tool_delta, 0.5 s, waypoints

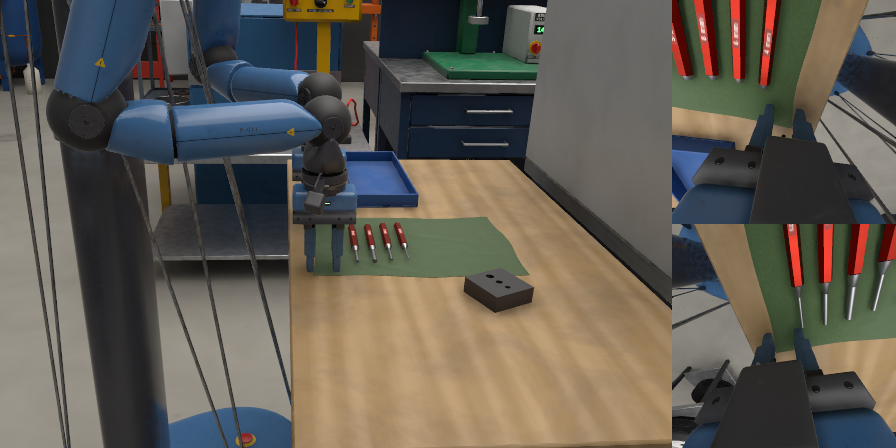R -9 447 919, 0 100 0, 100 0 4, 30. L -22 447 1117, 0 100 0, -100 0 -6, 30. Base. Camera 460, 1 38 92, 100 -2 0

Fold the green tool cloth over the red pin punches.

R500509502500500500470 L500491502500500500470 B500500500
